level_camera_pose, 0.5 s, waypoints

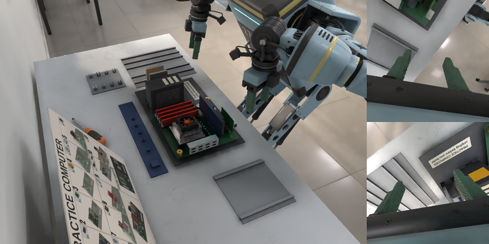R 29 588 1080, -15 98 -10, 11 -8 -99, 92. L 203 551 701, 0 100 0, 72 0 69, 60. Base. Camera 732, -1 66 75, 100 2 0
R507647520485598490511492401092 L551638425500600500572500569060 B500500500

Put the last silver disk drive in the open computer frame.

R511646521475597493523499403092
